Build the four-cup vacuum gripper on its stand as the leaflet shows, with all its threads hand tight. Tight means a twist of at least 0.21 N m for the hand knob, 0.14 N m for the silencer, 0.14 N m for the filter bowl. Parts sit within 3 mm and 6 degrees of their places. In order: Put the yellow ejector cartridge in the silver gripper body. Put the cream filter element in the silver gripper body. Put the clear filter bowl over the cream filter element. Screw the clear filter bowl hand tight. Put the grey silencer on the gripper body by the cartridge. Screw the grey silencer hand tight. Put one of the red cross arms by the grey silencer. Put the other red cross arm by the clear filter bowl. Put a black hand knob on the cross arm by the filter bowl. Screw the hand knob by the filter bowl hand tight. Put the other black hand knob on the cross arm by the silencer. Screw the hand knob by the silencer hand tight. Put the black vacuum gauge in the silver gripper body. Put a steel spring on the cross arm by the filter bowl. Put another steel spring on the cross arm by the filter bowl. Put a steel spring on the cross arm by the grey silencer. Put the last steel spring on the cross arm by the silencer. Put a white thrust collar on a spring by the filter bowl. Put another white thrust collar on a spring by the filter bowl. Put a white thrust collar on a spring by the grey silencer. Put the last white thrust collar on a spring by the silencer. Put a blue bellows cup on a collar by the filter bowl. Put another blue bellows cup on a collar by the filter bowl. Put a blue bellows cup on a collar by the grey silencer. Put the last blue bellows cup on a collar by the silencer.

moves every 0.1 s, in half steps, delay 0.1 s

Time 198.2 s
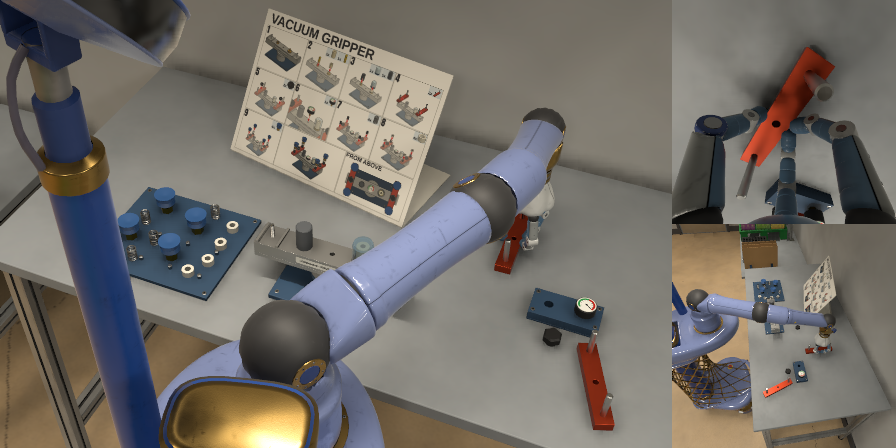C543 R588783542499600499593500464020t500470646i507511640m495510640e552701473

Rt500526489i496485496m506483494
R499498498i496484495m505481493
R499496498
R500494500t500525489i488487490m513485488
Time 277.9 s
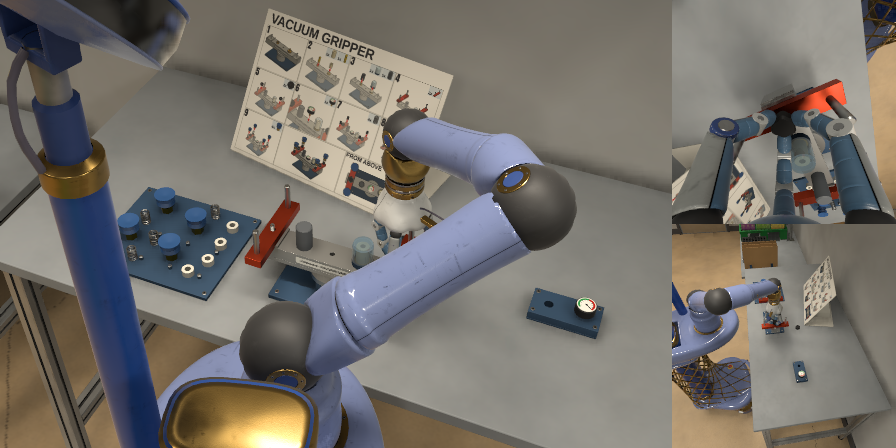C543 R527755504501600501401501485021t500481647i515509646m483510646e556662432

R502500499500602500500
R502500499500602500500
R502500499500602500500
R502500499500602500500
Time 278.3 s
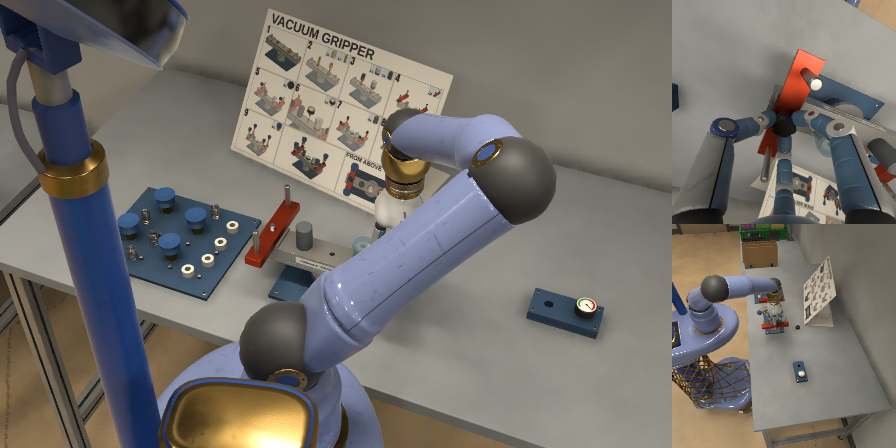C543 R528755504501600500418501557021t500481647i516510646m484510646e549654434

R502500499500602500500m512490493
R499500498500600500500
R499500498500602500500
R501500498500604500500
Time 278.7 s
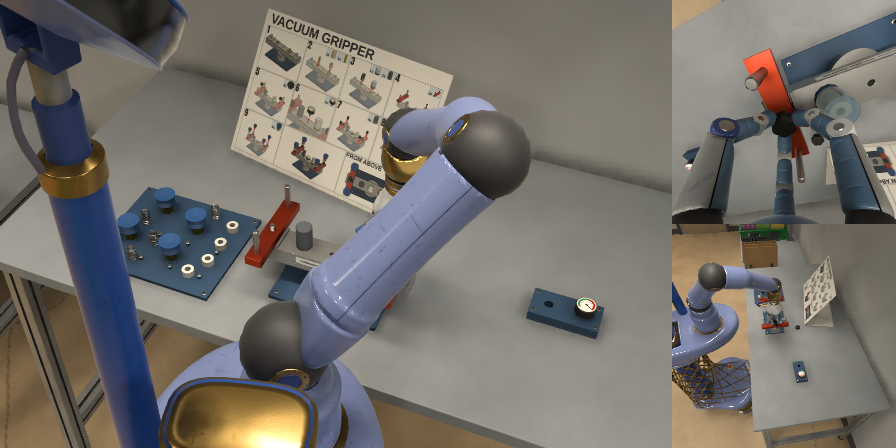C543 R529755504501600500478501598021t500481647i516509646m484510646e541647436

R501500498500602500500
R501500498500602500500
R501498498500602500500
R501498498500602500500
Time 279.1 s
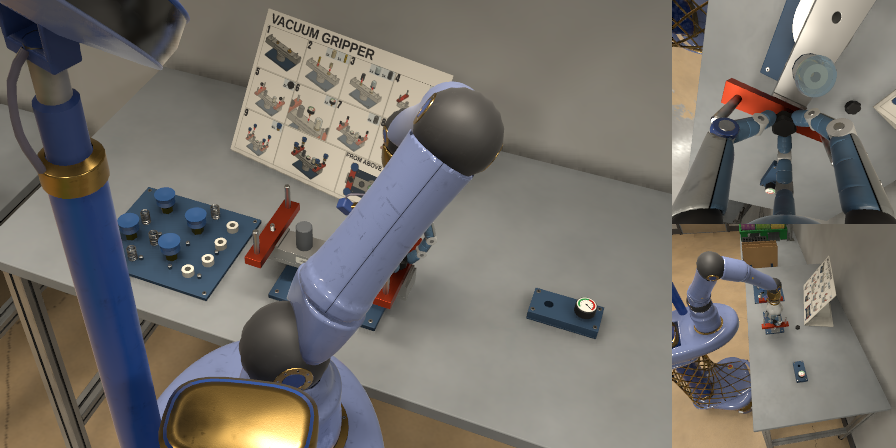C543 R530755503501600499551500586021t500481647i516509646m484510646e533642439

R499500496500602500500i485492492m511490493
R499500496500602500500e479488506
R499500496500602500500e490494503
R499500498500592500500e496498501
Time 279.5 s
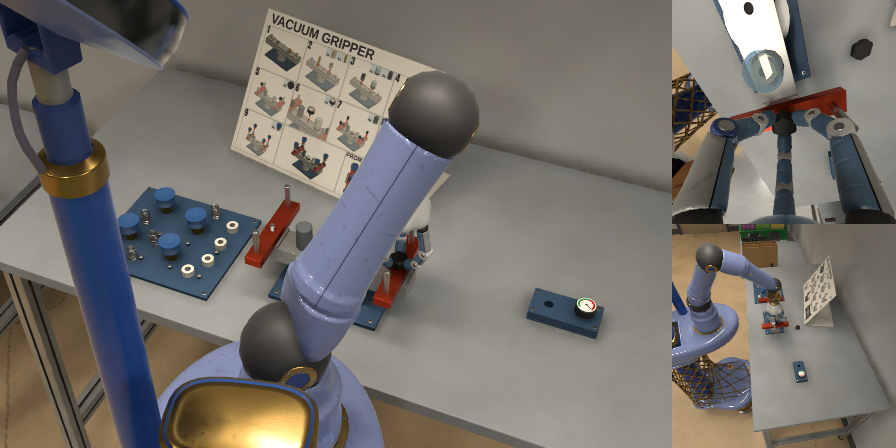C543 R529755502500600499596500528021t500481647i516509647m484510646e527639441

R499500498500580500500e502500499
R499500498500558500500e502500499
R499500496500536500500
R499500496498518501500
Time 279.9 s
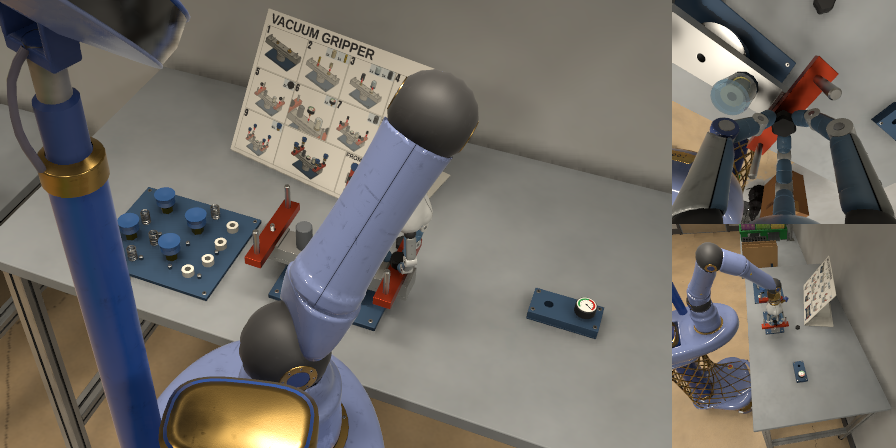C543 R529755502499600500596500471021t500481647i516509646m484510646e527639441

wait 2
Rt500509496i488494494m509492495
Rt500504498i495498498m503497498
Rt500499500i501500500m499500500
Rt500499500i501501500m499501500
Rt500498500i501501500m498501500
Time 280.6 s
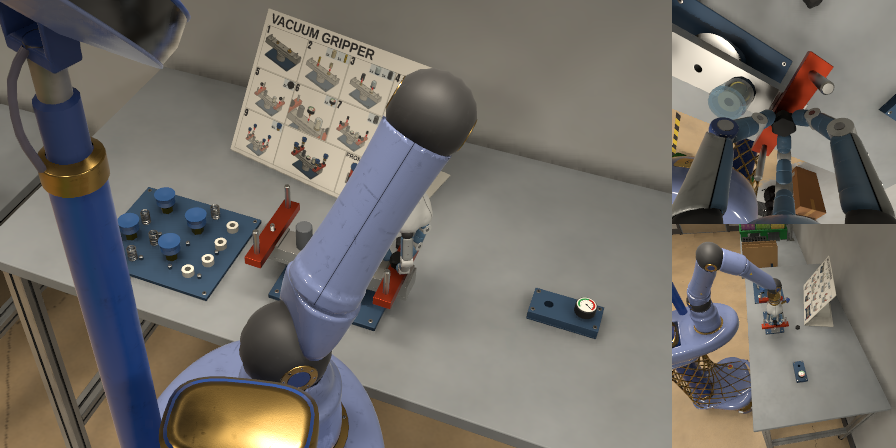C543 R529755501499600499593500463023t500480647i517509647m483510646e527638441

Rt500498500i501501500m498501500
R500500500t500497500i502502500m497502500
Ri502502499m499501500
hold
Ri501501500m499500501
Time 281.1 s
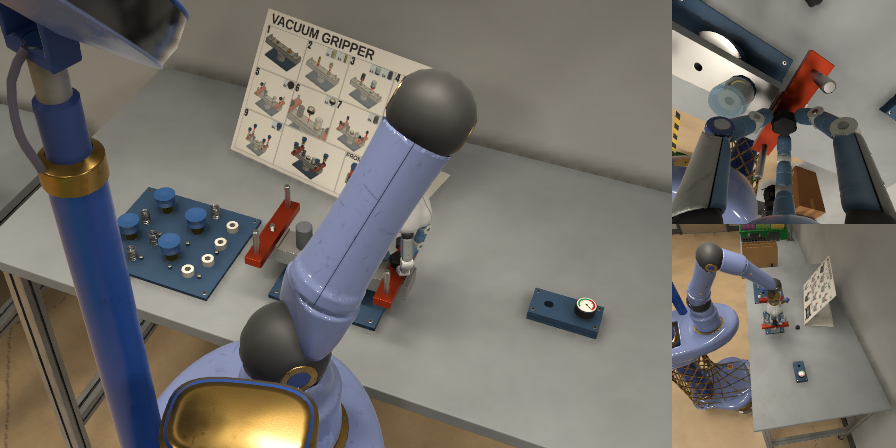C543 R529755501499600499593500463030t500476647i520512646m481512646e527638441

R500498500
R500492500
R500486500m499500500
R500484500500490500500
R500488500500476500500
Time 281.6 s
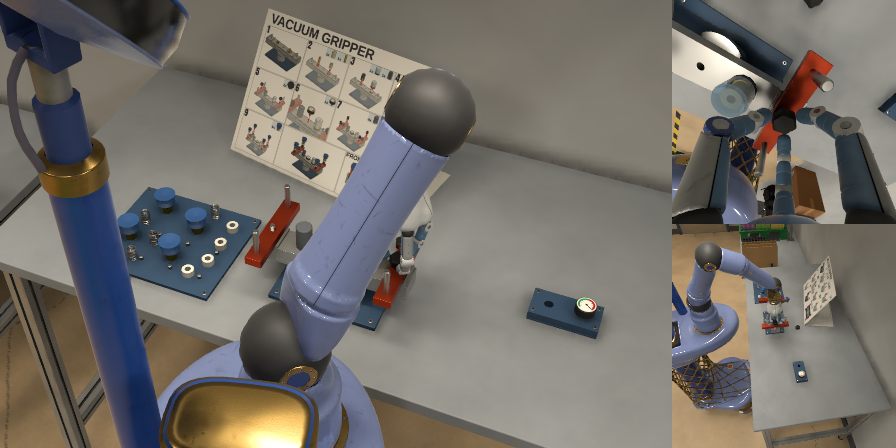C543 R529753501499600499593500464032t500476647i521512647m479512647e526638441

R500494500500454500500
R500498500500430500500
R500500500500410500500
R500500500501396502500
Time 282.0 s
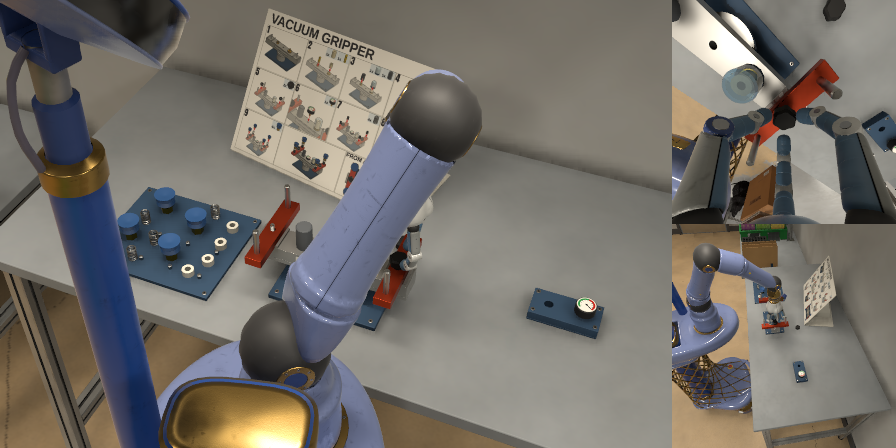C543 R529752501500600499600500495032t500476647i521512647m479512647e529639439

R500500500501392502500
R502500499500390500500
R500502500500392500500
R500502500500390500500
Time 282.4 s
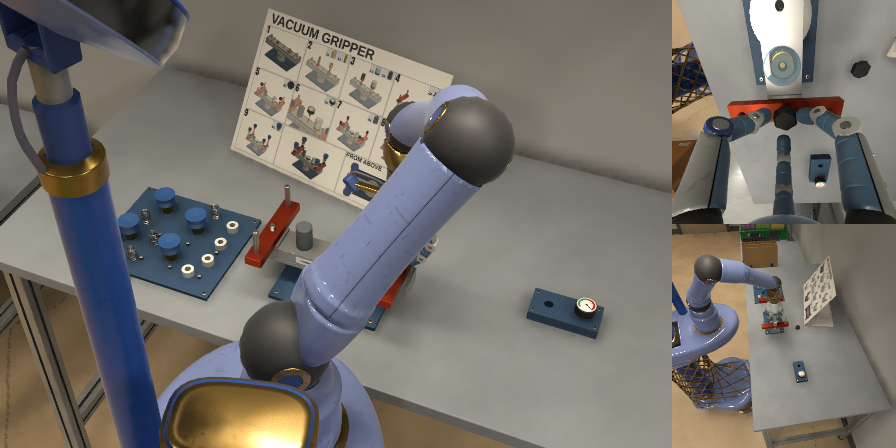C543 R530752502500600499575501566032t500476647i521512647m479512647e538644435

R500500500500390500500
R500500500500390500500
R500500500500390500500
R500500500500392500500
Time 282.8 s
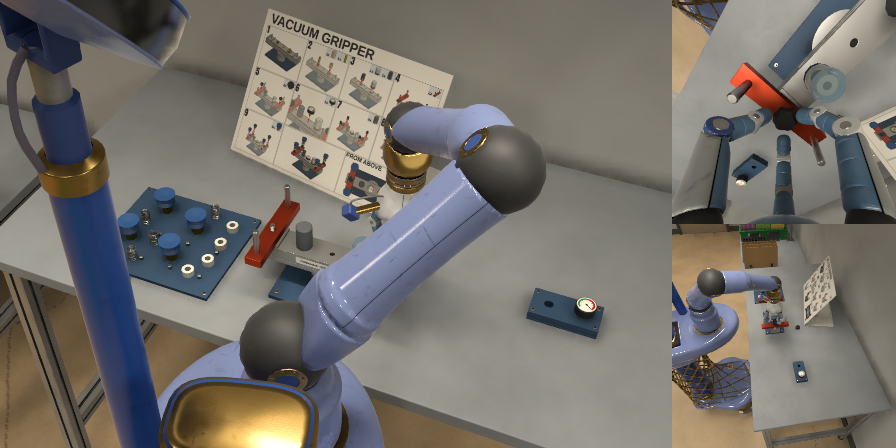C543 R530752503500600500504500600032t500476647i521512647m479512647e547652433

R498500501499390498500
R500500500499390498500
R500500500500390500500
R502500499500392500500
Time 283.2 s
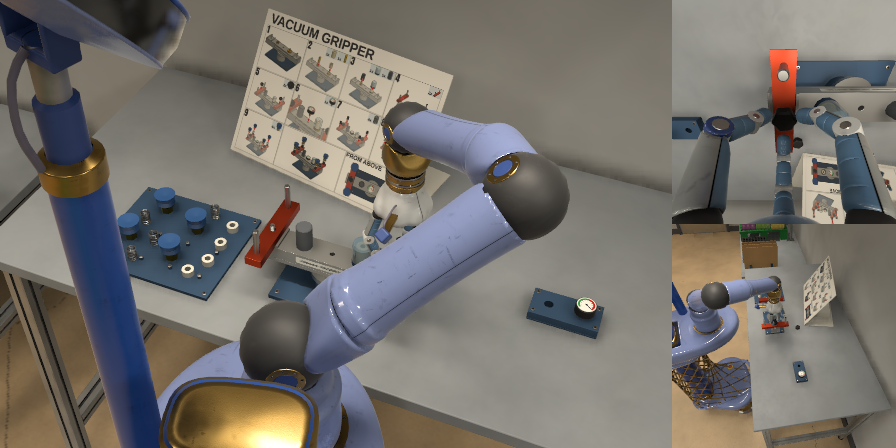C543 R529752504501600500430501572032t500476647i521513647m479512647e554660431

R500500500500390500500
R498500501500390500500e527544498
R500500500500390500500e525544501
R501500502500390500500e521542502
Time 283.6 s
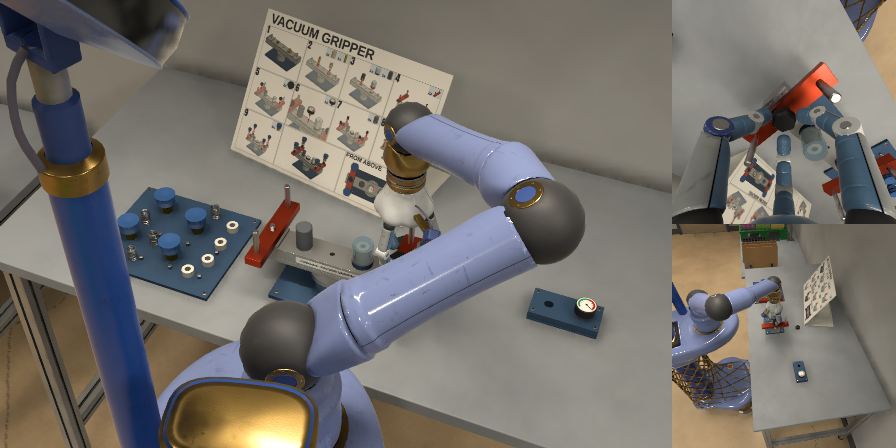C543 R528752504500600501400500500032t500476647i521513647m479512647e560668430

R501500502500390500500e517538501
R498502501499390498500e515538502
R498500501499392498500e504512501
R498500501500390500500e502502499
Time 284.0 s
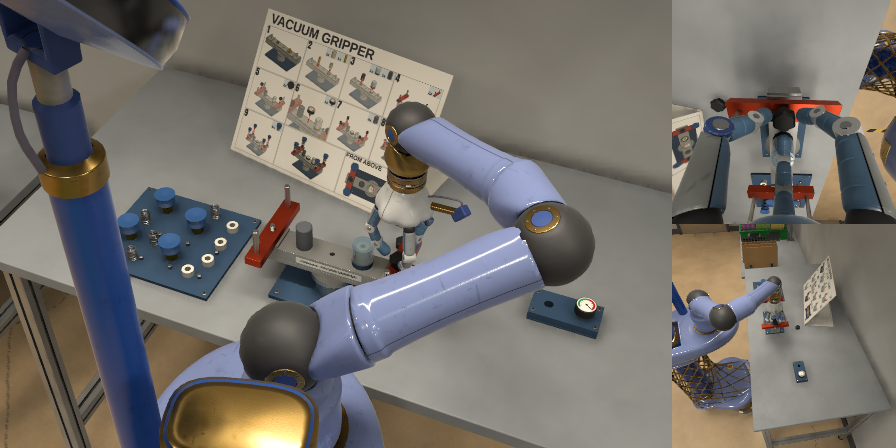C543 R527752503500600501431500428032t500476647i521513647m479512647e564677430

R500498500500400500500e506510498
R500500500500414500500e510524499
R500504500500438500500e508520500
R499508498500460500500e502502499
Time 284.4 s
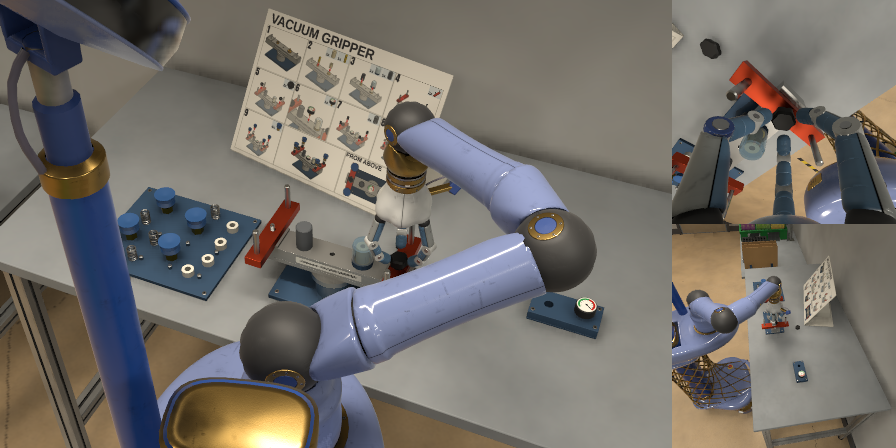C543 R527752502499600500496500400032t500476647i521513647m479512647e565680431

R500510500500480500500e496486499
R500512500e494484502
R500508500e496490501
R500504500
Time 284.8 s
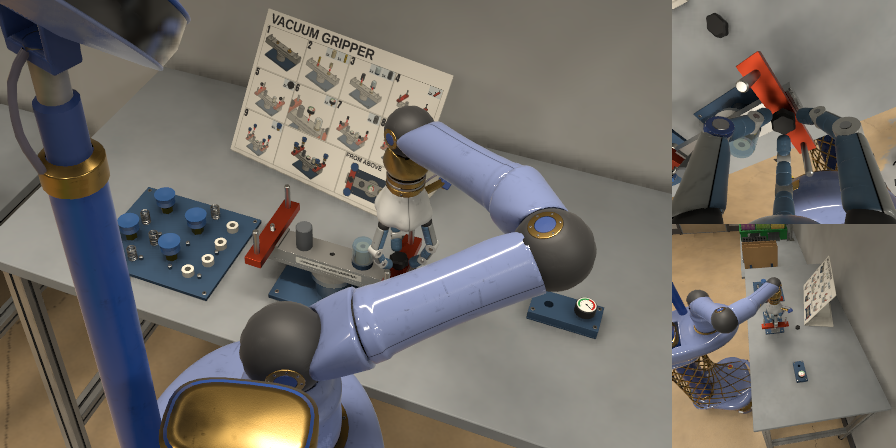C543 R527754502499600500515500401032t500476647i521513647m479512647e565679431

hold
Rt500503500i498499500m502499500
Rt500506500i496497500m505498500
Rt500506500i496497500
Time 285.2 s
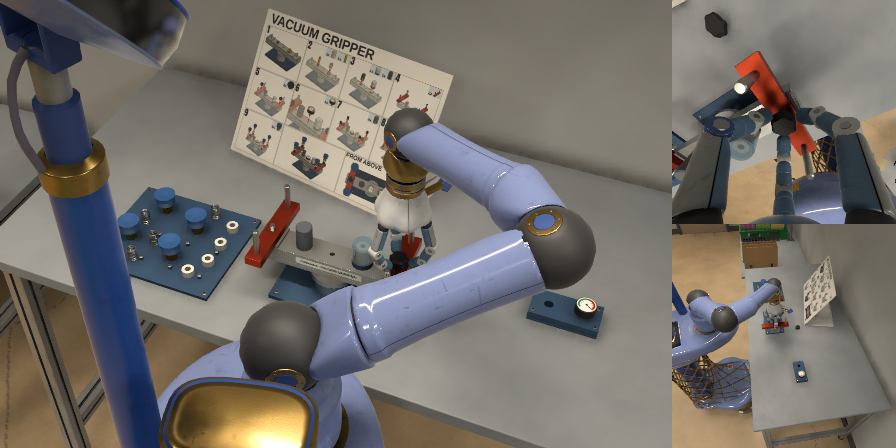C543 R527754502499600500515500401030t500477647i521512647m480511647e565678431

Rt500506500i495497500m505498500
Rt500501499i495497500m502499500
Rt500504498i497498498m503498498
Rt500509496i492495495m509494495
Rt500512495i489494494m512493494
Rm511493495
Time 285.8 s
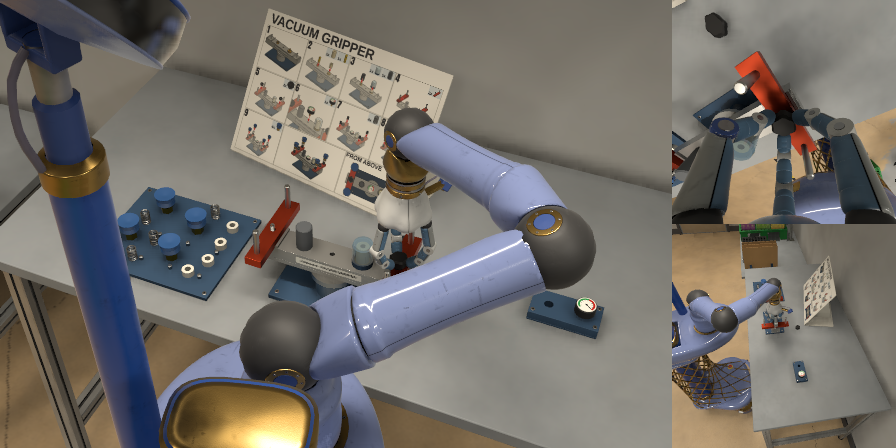C543 R527754502499600500515500401022t500481647i517509646m483510646e565678431

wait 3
R499498498500508500500
R500498500500518500500t500511495i489494494m511493494
R500498500500534500500i488494494m511492494
R500498500500548500500t500512495i487493494m512492494
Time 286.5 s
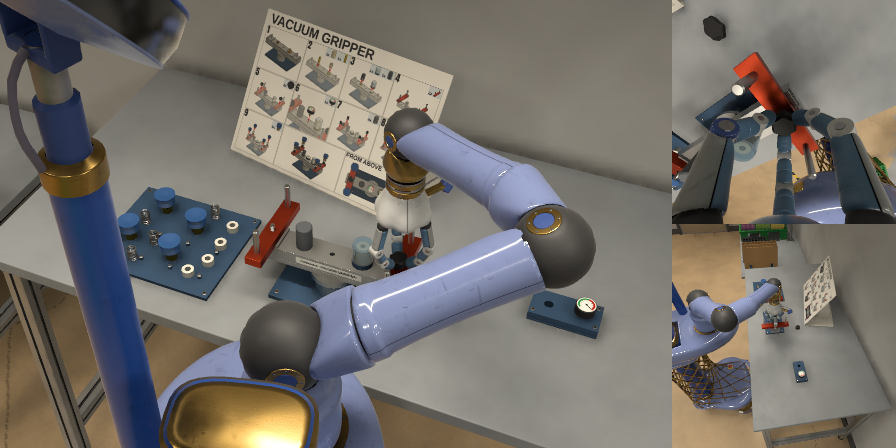C543 R527754502499600500509500400022t500481647i517509646m484510646e564678431

R499498498500562500500i487493493m513491493
R499498498500572500500
R499498498500576500500t500513494i486492492
R500498500500574500500t500514494i485492493m514490492e490478501
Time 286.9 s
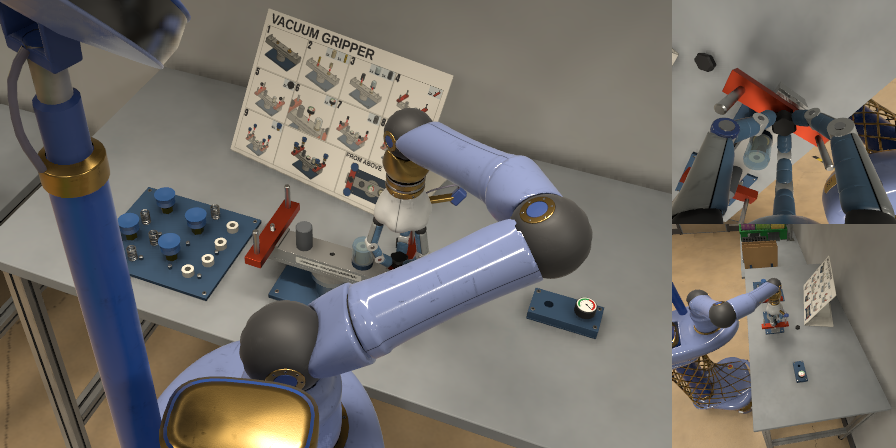C543 R527754503499600501466501406021t500481647i517509646m484510646e562673431

R500498500500574500500e490480501
R500498500500576500500
R500500500500574500500
R500500500500574500500
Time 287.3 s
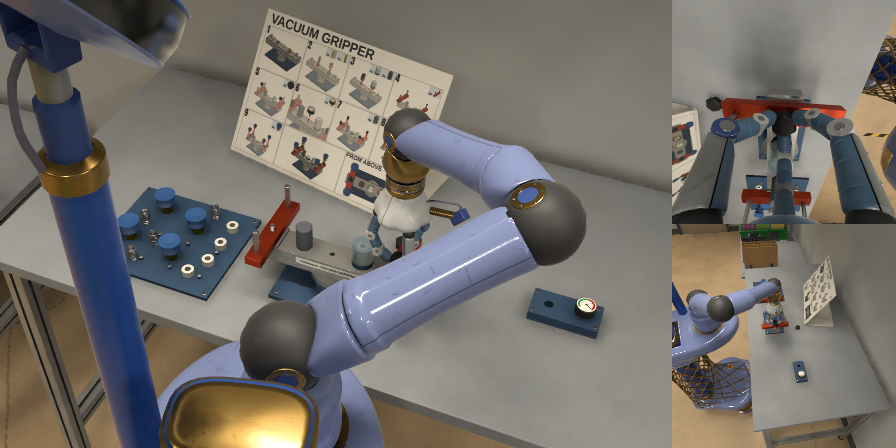C543 R527754504500600501422501437021t500481647i516509646m484510646e559668431

R499498498500576500500
R499500498500576500500
R501500498500576500500
R502498499500574500500
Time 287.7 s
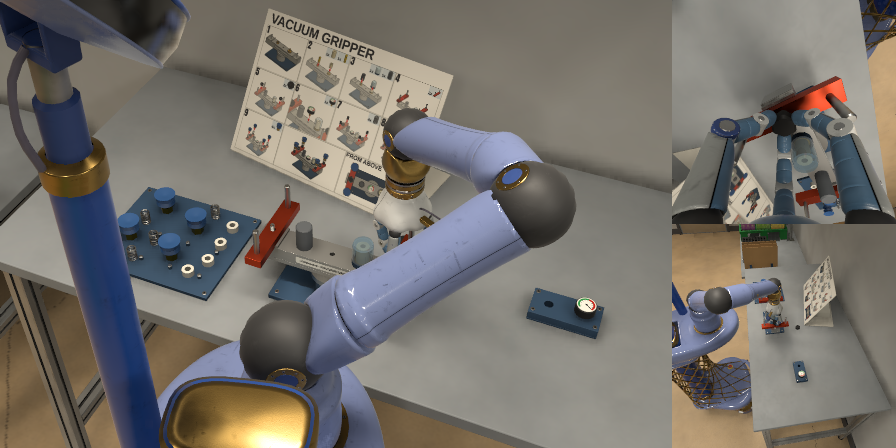C543 R527755504501600501401501487021t500482647i516509646m484510646e555662432

R500498500500574500500
R500498500500574500500
R500500500500576500500
R500500500500574500500
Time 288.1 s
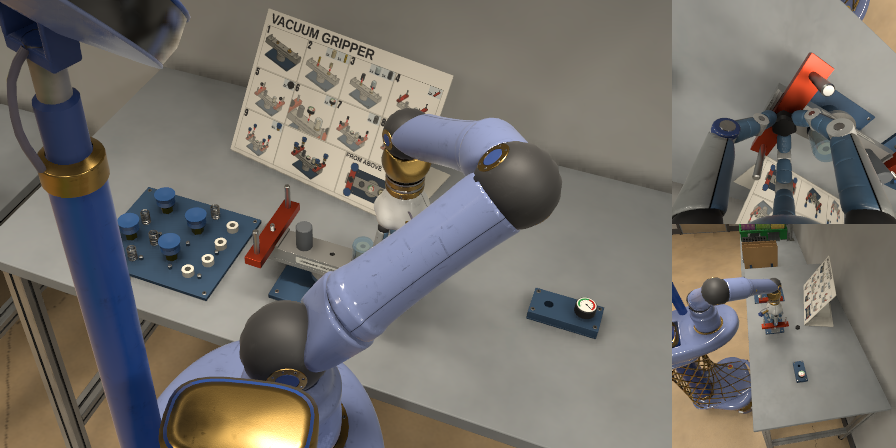C543 R528754504501600501409501541021t500482647i516510647m484510646e550656433

R502498499500574500500
R502498499500576500500
R499500498500576500500
R499500498500574500500
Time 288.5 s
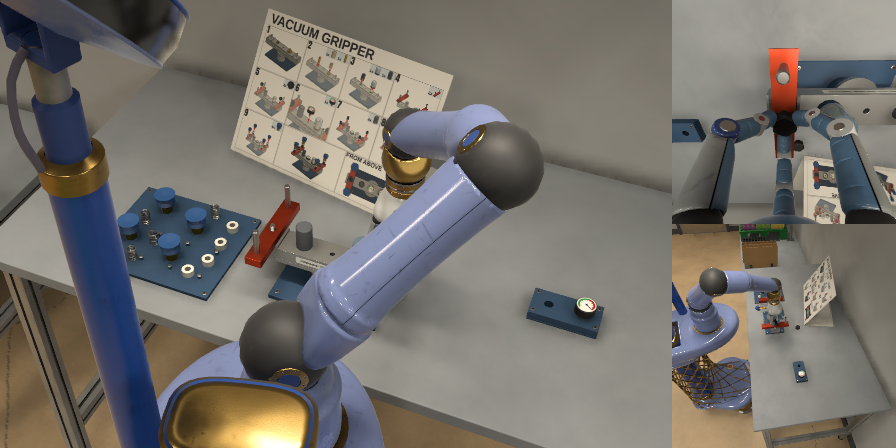C543 R529755504501600500444501583021t500482647i516510647m484510646e545650435

R502500499500574500500
R502500499500574500500
R502498499500574500500
R500498500500574500500
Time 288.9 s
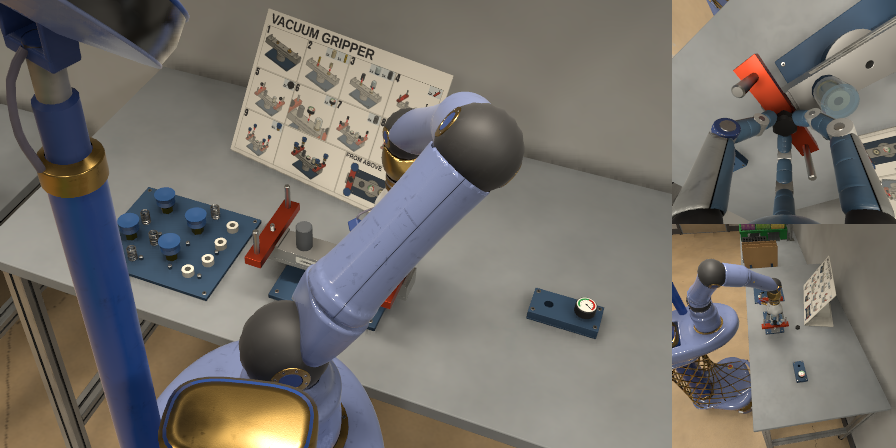C543 R530755504501600499496501600021t500482647i517510647m484510646e539646437

R500500500500574500500
R499500498500574500500t500512494i485491491
R499498498500576500500
R499500498500576500500
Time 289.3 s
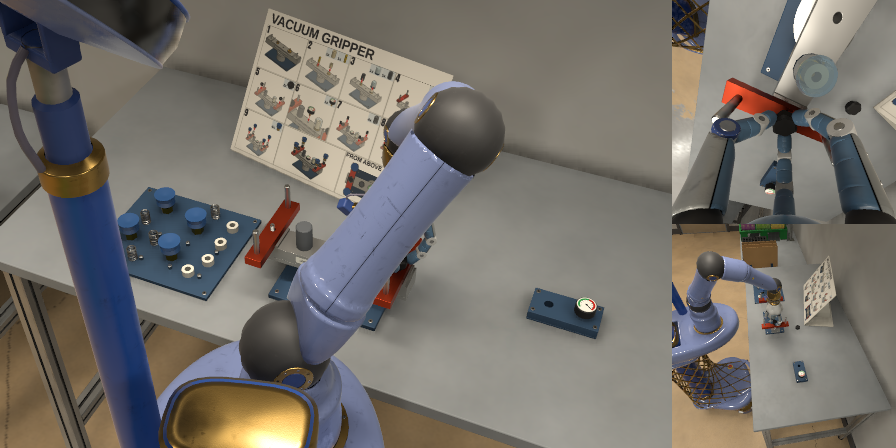C543 R530755503500600499548501588021t500482647i517510647m484510646e534642439

R499500498500574500500
R501500498500574500500
R500500500500574500500
R500500500500574500500e489496503
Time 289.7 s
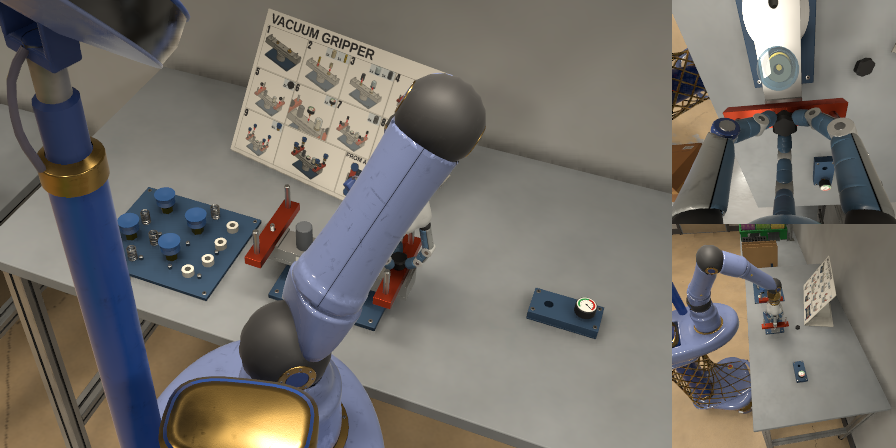C543 R530755502500600499587501549021t500482647i517509646m484510646e529639441

R500500500500574500500e498500499
R500500500500574500500e499500498
R500500500500568500500e504500499
R501500498500558500500e502500499
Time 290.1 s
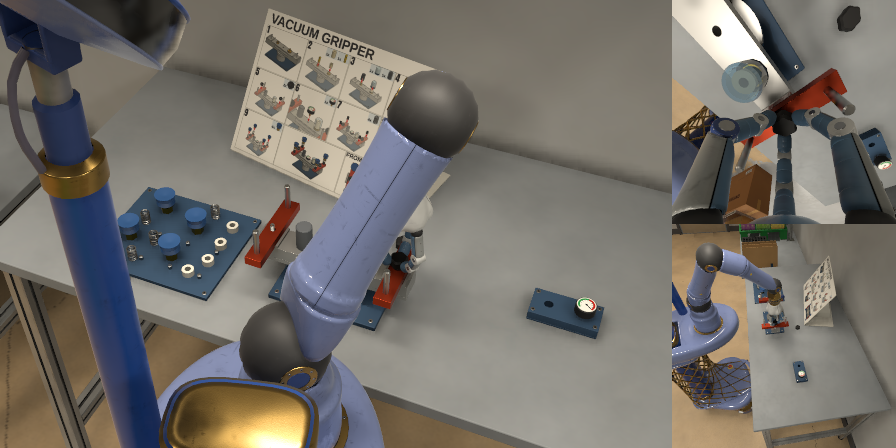C543 R529755502499600499600501497021t500482647i517509646m484510646e527639441

R501500498500542500500e496498501
R500500500500526500500i484493492
R500500500500512500500
hold
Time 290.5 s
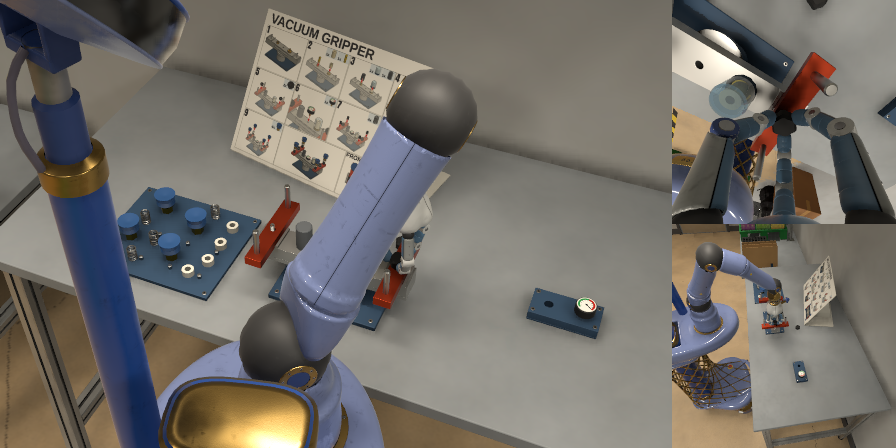C543 R529755501499600500594501465021t500481647i517509646m484509646e527639441

hold
Rt500510496i488494494m510492494
Rt500503499i496498499m504497499
Rt500499500i501500500m499500500
Rt500499500i501501500m499501500
Rt500498500i501501500m499501500
Rt500498500i502501500m498501500
Rt500496500i503502500m497502500
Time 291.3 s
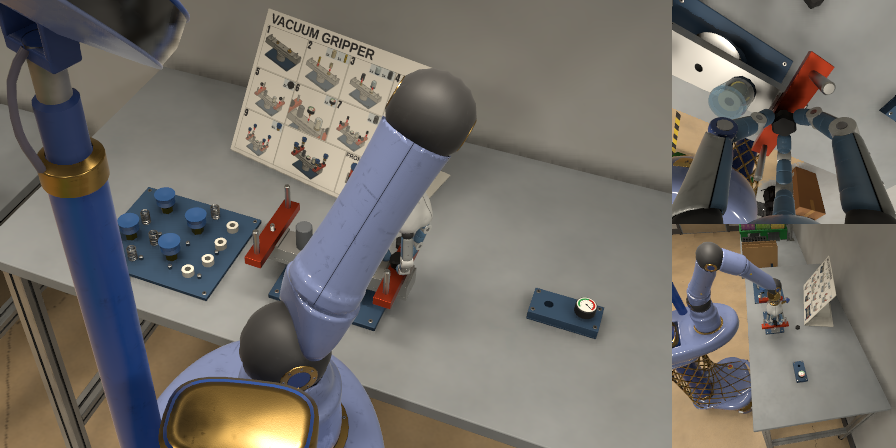C543 R529755501499600500593501464026t500479647i519510647m482511647e527638441

hold
Ri501501500
Rt500500499
R500498500m499500500
R500492500
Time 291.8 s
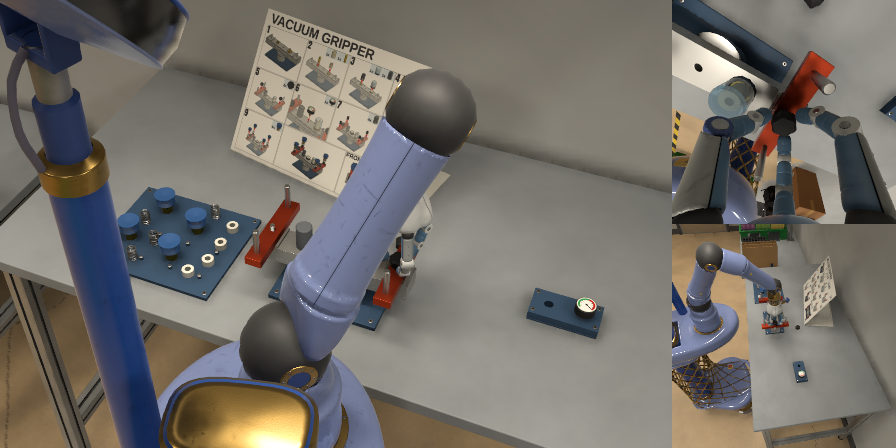C543 R529755501499600500593501464032t500475647i521512647m480512647e527638441

R500484500500498500500
R502484499500488500500
R502490499500476500500i500501500
R500496500500452500500
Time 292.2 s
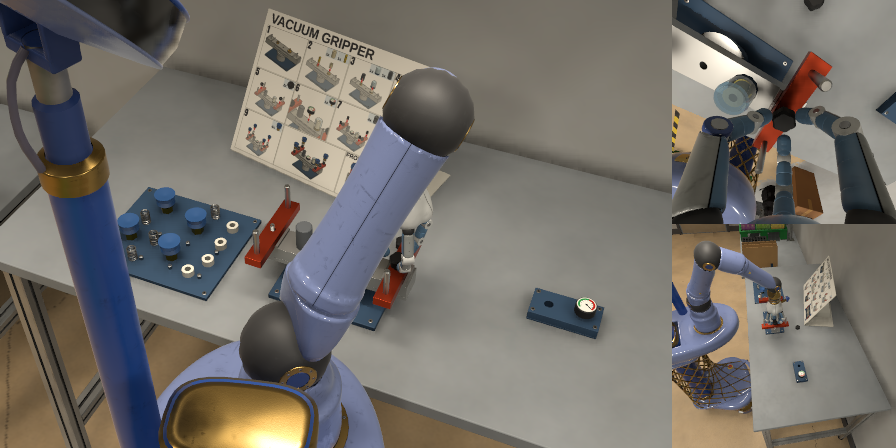C543 R529752501499600500594501467032t500476646i521512647m479512647e526638440

R500498500500428500500
R500500500500408500500
R499500498500396500500
R500500500500390500500
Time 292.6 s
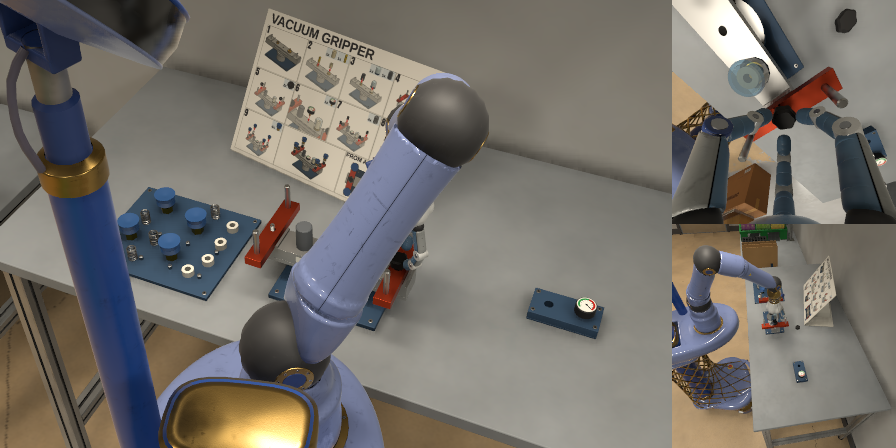C543 R529752502499600499599501514032t500476646i521512647m479512647e531640438

R500500500500390500500
R500500500500392500500
R500500500500392500500
R500500500500390500500
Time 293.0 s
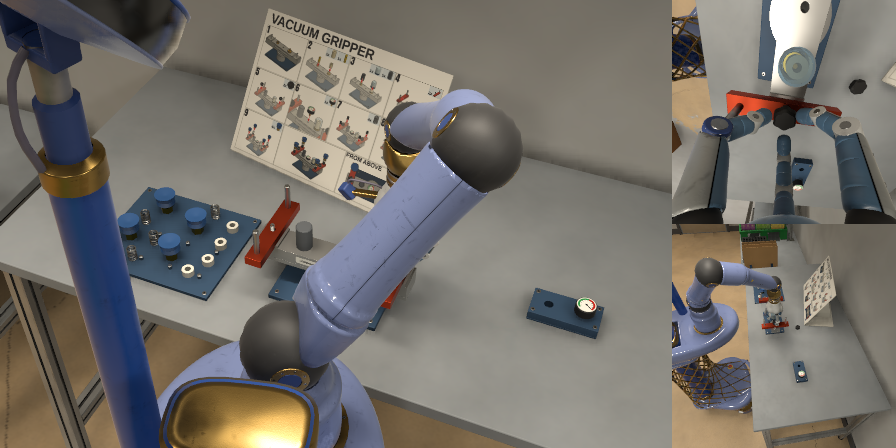C543 R530752503500600499558500581032t500476646i521513647m479512647e540646435

R500500500500390500500
R500500500500390500500
R500500500500392500500
R498500501499390498500
